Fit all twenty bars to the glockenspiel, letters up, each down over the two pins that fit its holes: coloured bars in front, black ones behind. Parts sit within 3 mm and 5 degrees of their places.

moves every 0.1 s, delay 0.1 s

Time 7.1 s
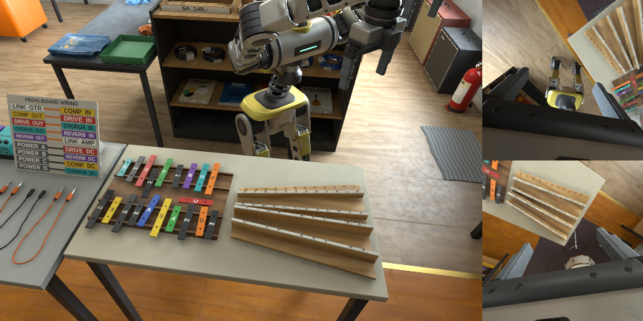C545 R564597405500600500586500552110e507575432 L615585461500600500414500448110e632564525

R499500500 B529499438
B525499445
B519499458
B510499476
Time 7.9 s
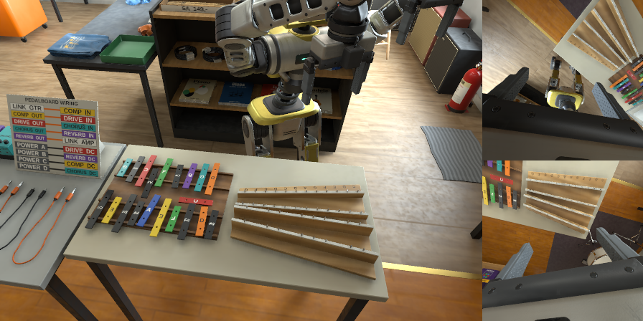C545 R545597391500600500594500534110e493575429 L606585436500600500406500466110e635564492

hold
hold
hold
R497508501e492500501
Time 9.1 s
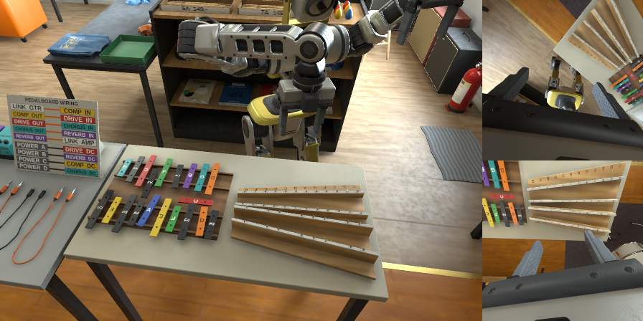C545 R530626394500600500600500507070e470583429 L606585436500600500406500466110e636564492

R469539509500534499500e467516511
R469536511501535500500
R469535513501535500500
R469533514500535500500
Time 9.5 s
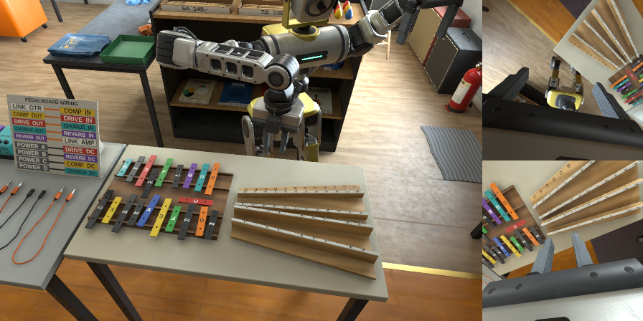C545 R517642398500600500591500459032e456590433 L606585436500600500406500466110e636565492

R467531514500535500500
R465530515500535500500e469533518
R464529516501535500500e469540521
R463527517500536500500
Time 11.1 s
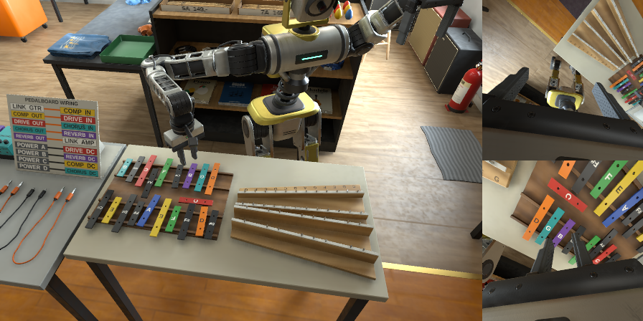C545 R452681428500600500419500441032e424636492 L606585436500600500406500466110e636564492

R460513524500534500500e509498538
R458513524500533501500e509494535
R455514524500531501500e510498529
R454515525500526500500e511503526
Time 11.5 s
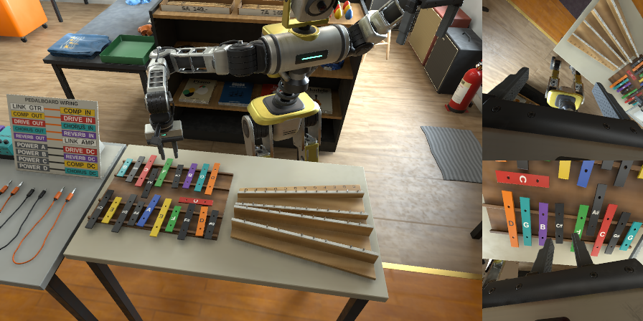C545 R434687438500600500401500487032e427636509 L606585436500600500406500466110e636564492

R454517526500521500500e511505522
R458521524500514500500e509506516
R464525520500508500500
R474527514500503501500e501494504
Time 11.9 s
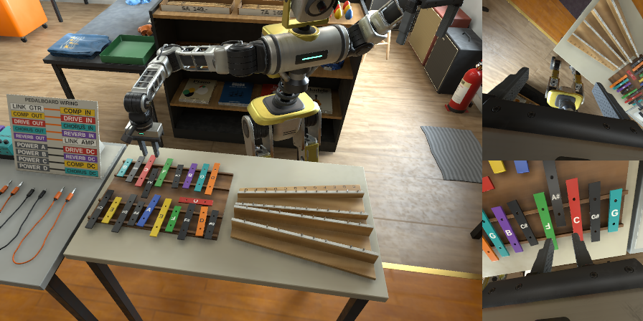C545 R415695448501600500401501514032e432638518 L606585436500600500406500466110e636564492

R483527509500501501500e497485500
R492521504e496487497
R498515501e497494496
R501508499e498497497
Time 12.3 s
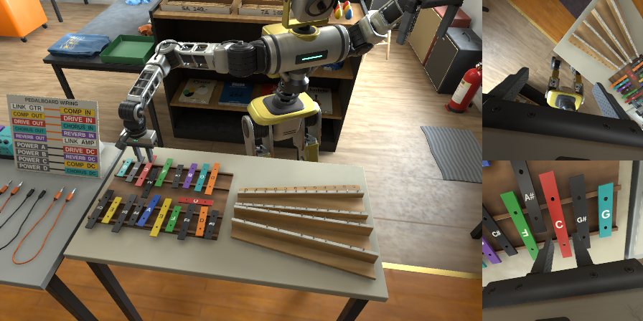C545 R409705452500600500401500516032e431634519 L606585436500600500406500466110e636564492

hold
hold
hold
R501501501
R502504501e499493500
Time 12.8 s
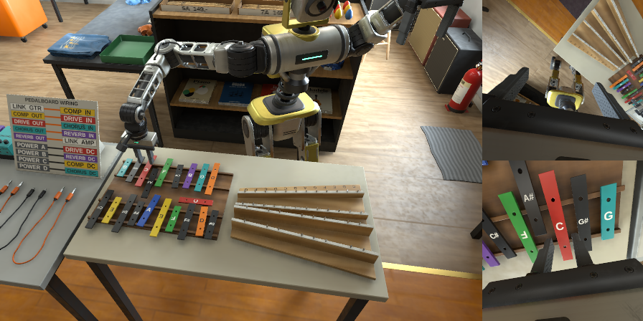C545 R409707452500600500401500516032e431634518 L606585436500600500406500466110e636564492

R502512501e496491494
R501518500e495491492
R500514500500501500500e495492491
R500506499e497493495
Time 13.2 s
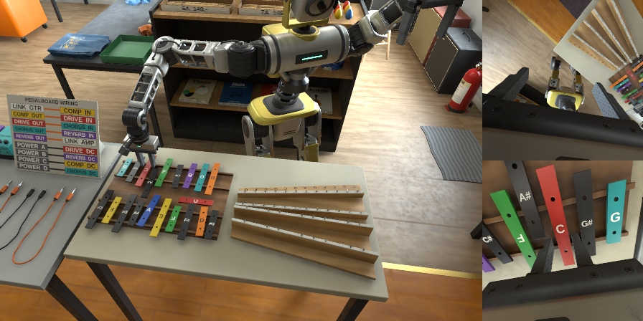C545 R410712452500600500401500516032e430631517 L606585436500600500406500466110e636564492

Re498494497
hold
R500500500
R500500500500500500468
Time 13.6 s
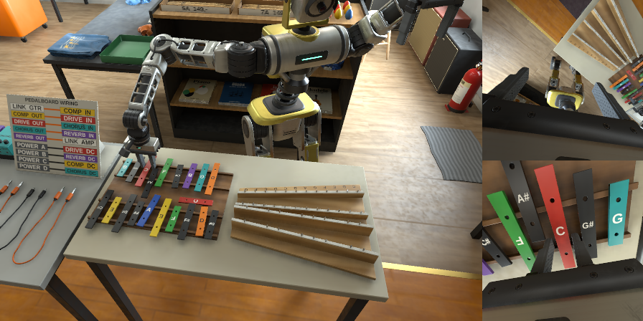C545 R410713452500600500401500517032e429628515 L606585436500600500406500466110e635565492

hold
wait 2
R500499500
R500491501
R501482500
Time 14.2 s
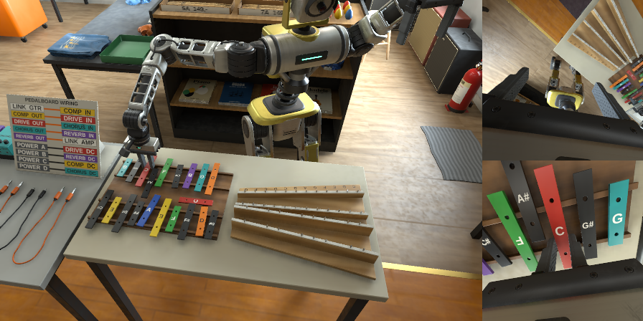C545 R410713452500600500401500517022e429628515 L606585436500600500406500466110e635565492

R508470497e503490508
R516462493e503489508
R528466487e500491501
R539475481e496495493
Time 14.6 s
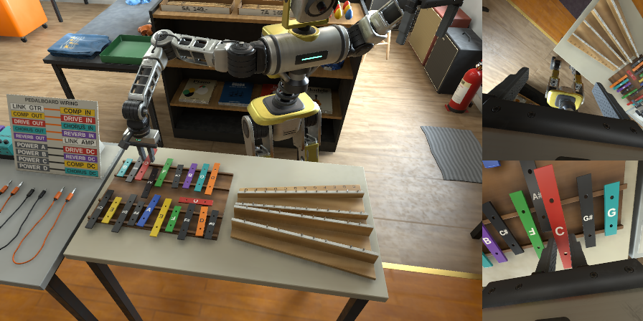C545 R413701451500600500401500517022e430624518 L606585436500600500406500466110e635564492

R547486478e493499486
R550495478
R551499478
R552500477500499499500
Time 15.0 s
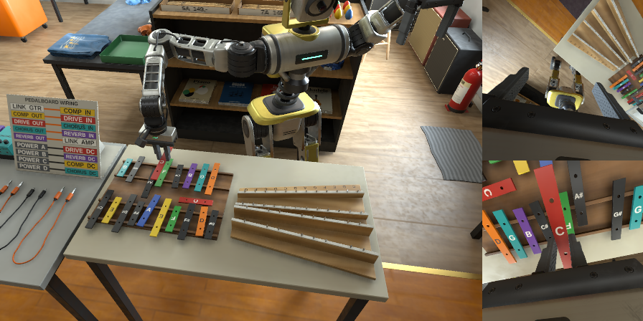C545 R432694442500600500401500517022e427623512 L606585436500600500406500466110e636564492

R553500477e490505462
R554499477e491507456
R554499477e493505450
R553499478e497502444
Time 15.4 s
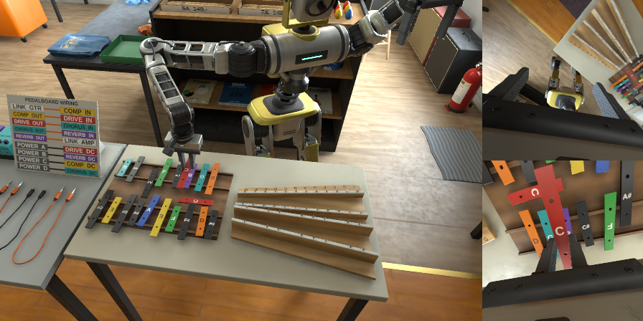C545 R454694433500600500401500516022e423624496 L606585436500600500406500466110e636564492

R553498479500500500500e502502440
R553498480
R554499482
R556501486
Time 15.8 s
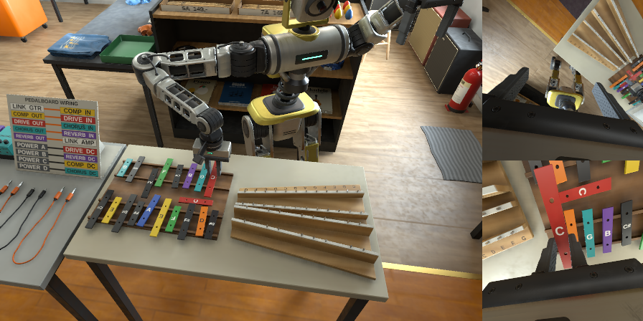C545 R477694424499600500401499516022e424625470 L606585436500600500406500466110e636564492

R558501489500499499500
R559501491
R558501492
R557500493499500500500e544497447
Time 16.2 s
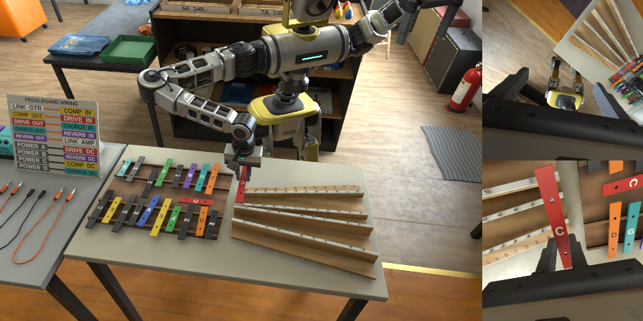C545 R501694419500600501401500515022e435624444 L606585436500600500406500466110e636564492

R556499493
R555498492
R556499493
R557500493500499499500
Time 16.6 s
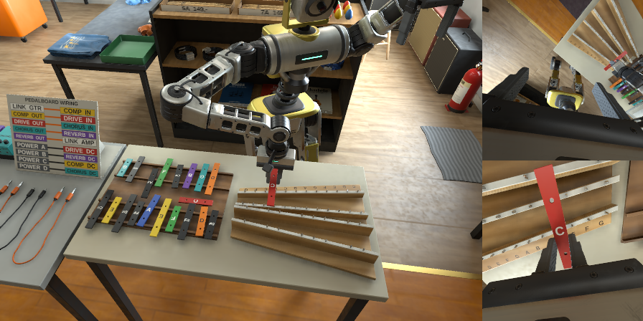C545 R525694416499600500401499515022e455624424 L606585436500600500406500466110e635564492

R557500494e556500476
R556500494
R556499493
R557499493
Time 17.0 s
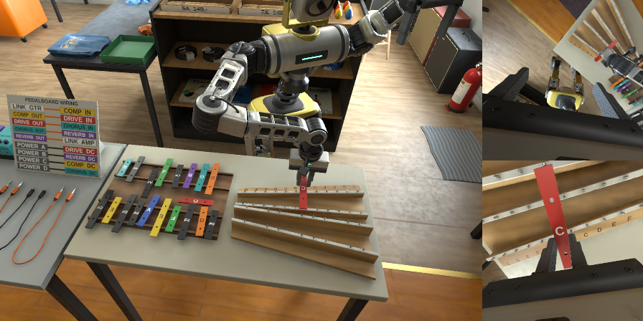C545 R550695414500600500401500514022e479625413 L606585436500600500406500466110e636564492

R557498493
R556499495
R555503496
R552507496
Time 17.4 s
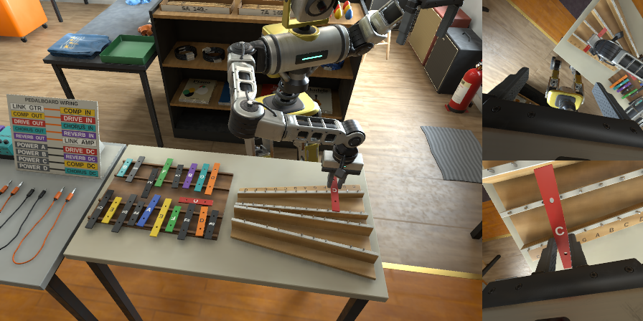C545 R574694411500600501401500514022e503627411 L606585436500600500406500466110e636564492

R542513496
R530517496
R515516497
R504513498
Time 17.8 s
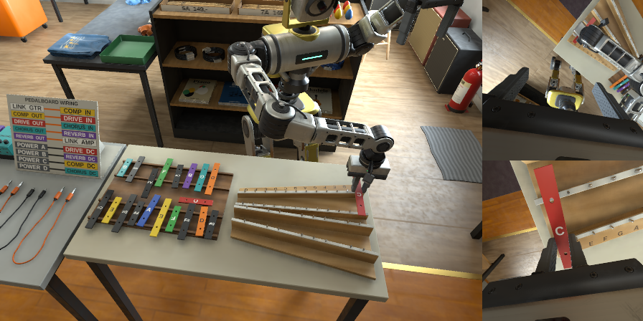C545 R592699410500600501401500514022e521631416 L606585436500600500406500466110e636564492

R499507499
hold
hold
hold
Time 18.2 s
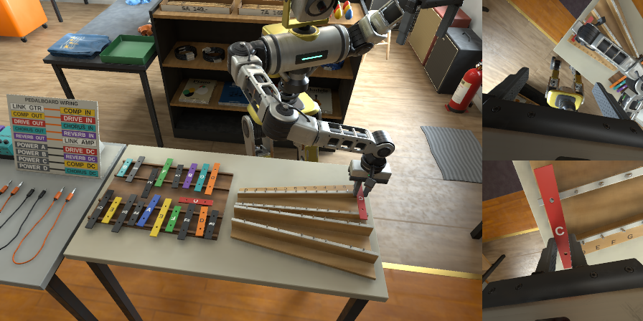C545 R593703410500600500401500514022e523633416 L606585436500600500406500466110e636564492

R499500499500499500500
R499501499
R499503499
R499505500
R499506500
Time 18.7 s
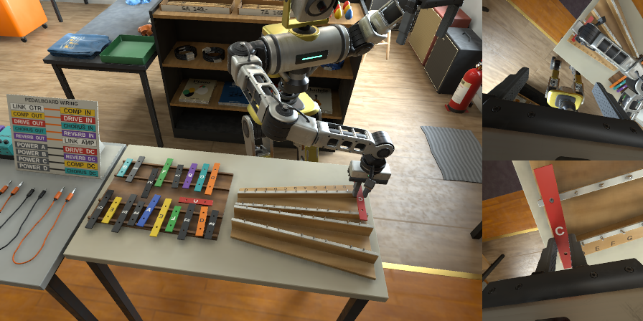C545 R593704410500600500401500513022e523633416 L606585436500600500406500466110e636564492

R500506500
R500505500
R500505500
R500503500
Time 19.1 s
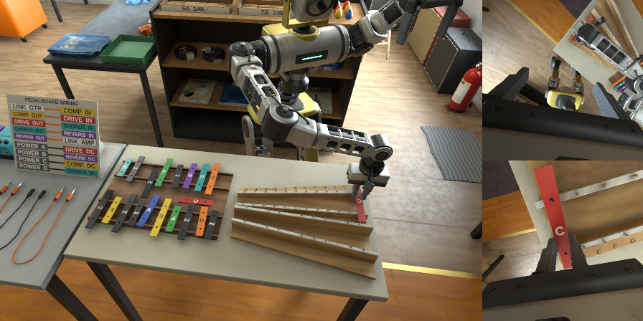C545 R593706410500600500401500513022e523635417 L606585436500600500406500466110e636564492

R500502500
hold
hold
R500500500
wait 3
R500500500500500500515
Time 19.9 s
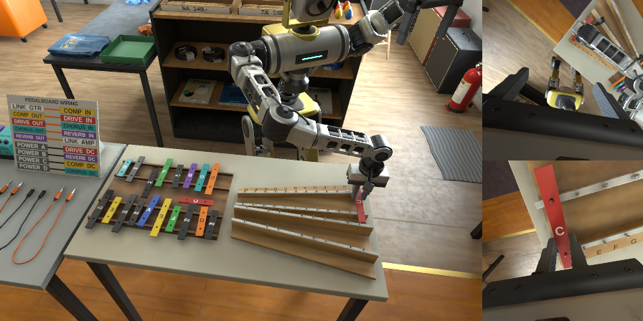C545 R593707410500600500401500513022e523635417 L606585436500600500406500466110e636564492

R500500500500500500507
hold
hold
R500498500
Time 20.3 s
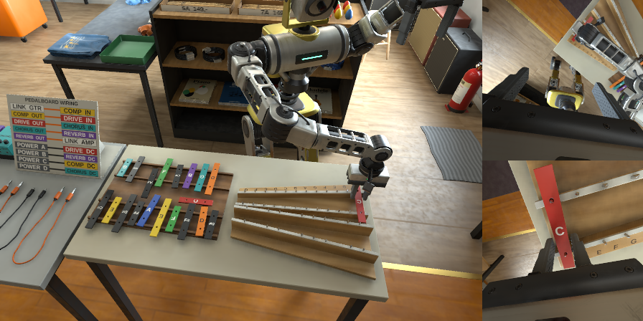C545 R593707410500600500401500513029e523635417 L606585436500600500406500466110e636564492

R500492500
R497485501
R487481502
R474482503
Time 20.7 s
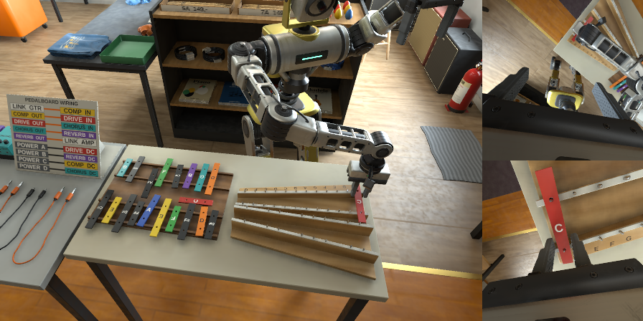C545 R592702410500600500401500513029e522633416 L606585436500600500406500466110e636564492

R460487504
R449494505500500501505
R444499506
R442501507
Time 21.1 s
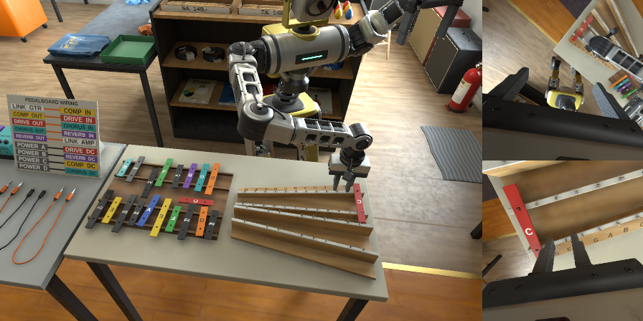C545 R574698412500600499401500513034e506629412 L606585436500600500406500466110e636564492

R442500506501501500497
R443499506
R443500507
R443500508500500501500e446494517
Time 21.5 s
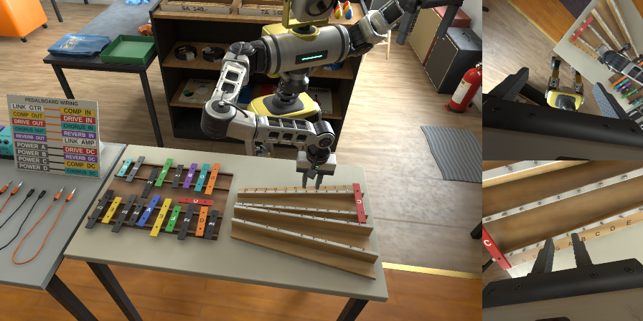C545 R550697414501600500401501514031e482627413 L606585436500600500406500466110e636564492

R443500508e447494522
R443500508e446496528
R443501508e446497534
R443501507500501501500
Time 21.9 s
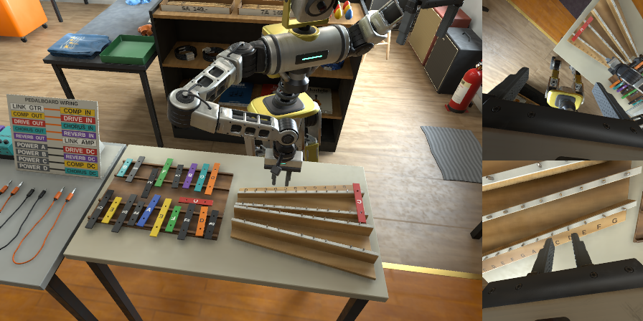C545 R525697417500600500401500514031e458625422 L606585436500600500406500466110e636564492

R443501506
R443502506
R444502507501501500500
R445501510
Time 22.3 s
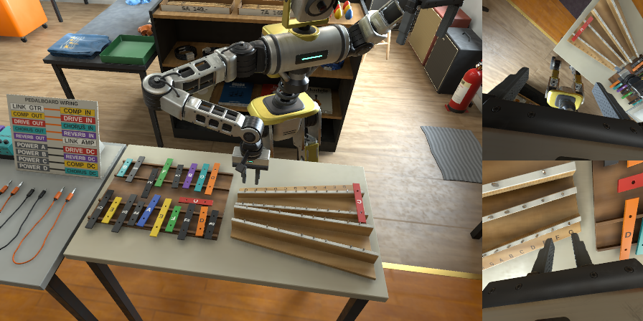C545 R501698420500600499401500515031e437625441 L606585436500600500406500466110e636564492

R446500516
R450501522
R458504527e486498561
R467510528e492499551
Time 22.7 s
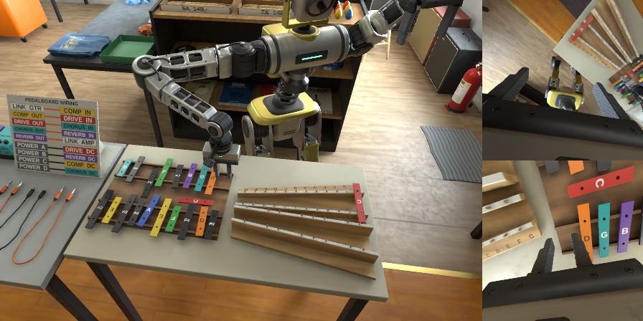C545 R479698427501600500401501516031e425624467 L606585436500600500406500466110e636564492

R479519521
R488525512
R494522504
R498515501
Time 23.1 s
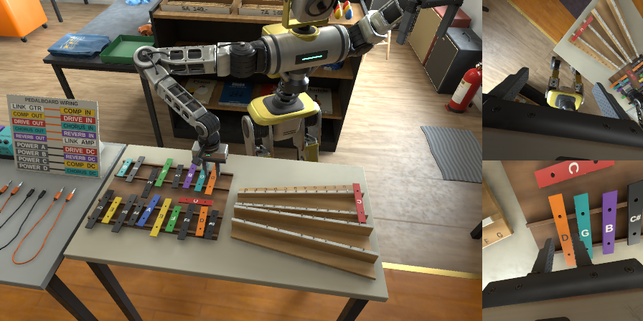C545 R471707435500600500401500516031e423623481 L606585436500600500406500466110e636565492

R499507500
hold
R500500500
hold
R501501500
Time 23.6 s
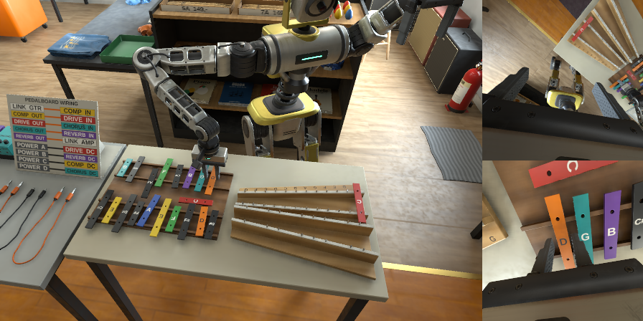C545 R470709435500600500401500516031e423623479 L606585436500600500406500466110e635564492

R501503500
R500506500
R500508500500501500500
R500508500
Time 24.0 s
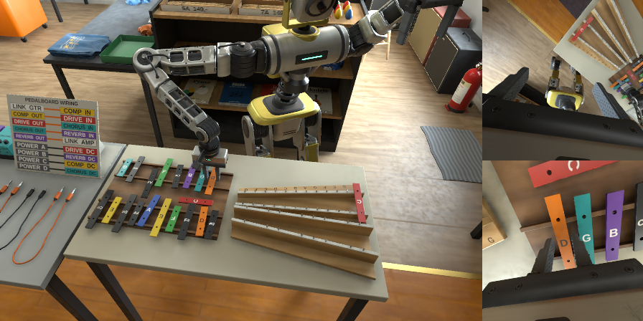C545 R471711435500600500401500516031e423623478 L606585436500600500406500466110e635564492

R500506500
hold
R500501500
R500500500500500500470
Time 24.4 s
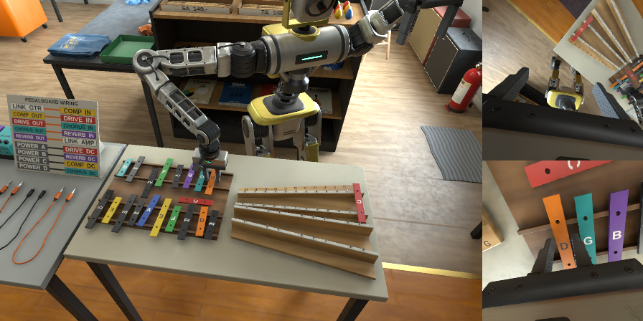C545 R471713435500600500401500517031e423623476 L606585436500600500406500466110e636564492

hold
hold
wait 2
R500495500
R501487500
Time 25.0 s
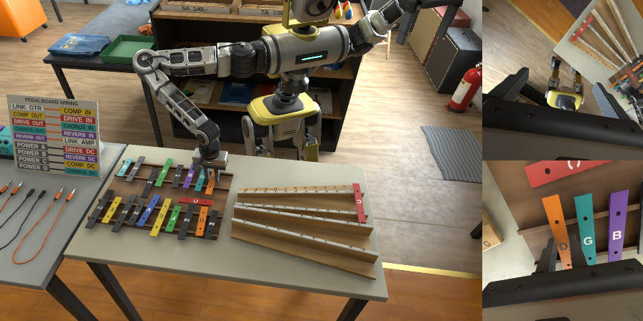C545 R471713435500600500401500517022e423623476 L606585436500600500406500466110e636564492

R502475498
R503464495e499502514
R507464488e500506502
R513473480
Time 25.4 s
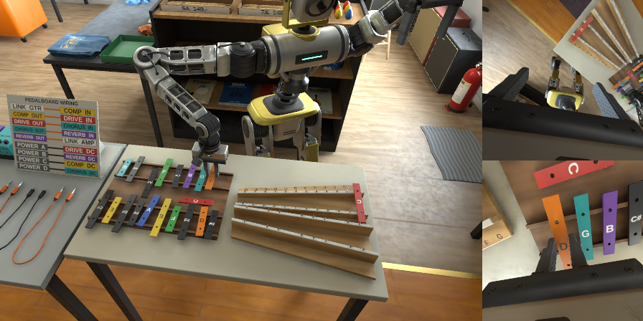C545 R471703434500600500401500517022e423623481 L606585436500600500406500466110e636564492

R522485474
R533494473500499500500
R543498476
R550498481
